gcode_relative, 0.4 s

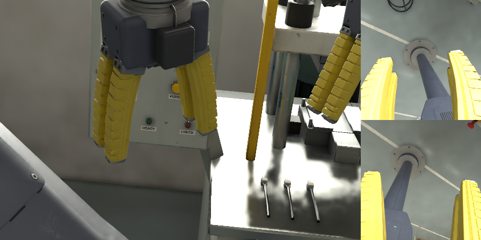R 429 -124 1287, 0 0 -100, 8 -100 0, 110. L 397 176 1298, 17 -13 -98, 13 -98 15, 83. Camera -144 385 1571, 84 -37 -40, -37 -93 8

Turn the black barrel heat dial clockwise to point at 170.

T2 G91 G1 X69.0 Y-15.8 Z-24.5 A-6.9 B-7.8 C2.9 S72.9
